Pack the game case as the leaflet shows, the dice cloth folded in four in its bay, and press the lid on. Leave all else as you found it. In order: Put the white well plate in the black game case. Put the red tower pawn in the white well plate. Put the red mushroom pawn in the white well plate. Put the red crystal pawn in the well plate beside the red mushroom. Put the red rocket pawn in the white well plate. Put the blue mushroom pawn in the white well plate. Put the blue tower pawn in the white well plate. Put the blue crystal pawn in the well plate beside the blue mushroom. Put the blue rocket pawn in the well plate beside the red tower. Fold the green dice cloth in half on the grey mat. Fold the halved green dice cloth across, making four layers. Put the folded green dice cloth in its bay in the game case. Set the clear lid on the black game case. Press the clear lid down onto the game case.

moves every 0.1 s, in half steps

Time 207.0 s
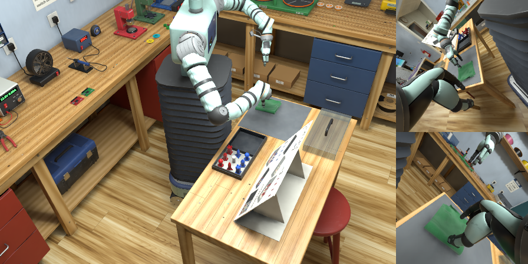C543 R573813634506599510550488586029t513511604i513568606m505537562e509763560 L577791694500600500500500600015t513481605i512441605m505464562e554747785

R494522468497504501500
R497512485
R497502496
hold
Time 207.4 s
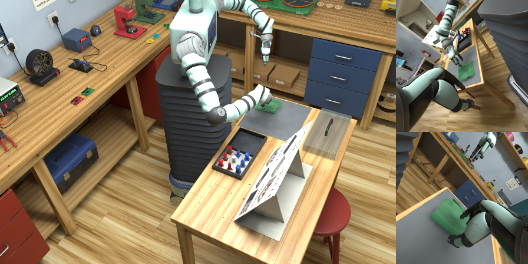C543 R572816631506599510551489585029t513511604i513568606m505537562e506763559 L577791694500600500500500600015t513481605i512441605m505464562e554747785

hold
R501500503500498500500t500503500i500497500
R502502505500496500500t500505500i500492500
R502502505500496500500t500505500i500495500
